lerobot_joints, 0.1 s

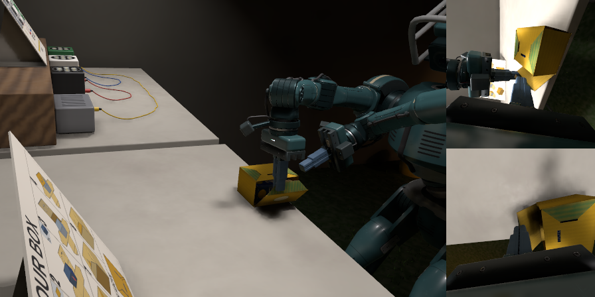R joints 99 -10 -85 33 97 -95 -138, 578 53 75, 0 12 -99, 2 -99 -12, 0. L joints 120 11 -114 121 -134 89 24, 488 19 99, 91 7 -42, -42 10 -90, 0. Torso joints 255. Base. Camera 1059 760 474, -40 -85 -36, -92 39 9
{"right_j1.pos": 99.3, "right_j2.pos": -9.6, "right_j3.pos": -85.1, "right_j4.pos": 32.5, "right_j5.pos": 97.3, "right_j6.pos": -94.9, "right_j7.pos": -137.8, "right_grip.pos": 0, "left_j1.pos": 119.5, "left_j2.pos": 10.9, "left_j3.pos": -114.2, "left_j4.pos": 120.8, "left_j5.pos": -133.7, "left_j6.pos": 89.1, "left_j7.pos": 23.7, "left_grip.pos": 0, "t1.pos": 255.1, "forward.pos": 0.0, "left.pos": 0.0, "turn_left.pos": 0.0}

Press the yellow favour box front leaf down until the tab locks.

{"right_j1.pos": 99.3, "right_j2.pos": -9.6, "right_j3.pos": -85.1, "right_j4.pos": 32.5, "right_j5.pos": 97.3, "right_j6.pos": -94.9, "right_j7.pos": -137.8, "right_grip.pos": 0, "left_j1.pos": 119.5, "left_j2.pos": 10.8, "left_j3.pos": -114.1, "left_j4.pos": 120.9, "left_j5.pos": -133.5, "left_j6.pos": 89.3, "left_j7.pos": 23.8, "left_grip.pos": 0, "t1.pos": 255.1, "forward.pos": 0.1, "left.pos": 0.0, "turn_left.pos": 0.0}
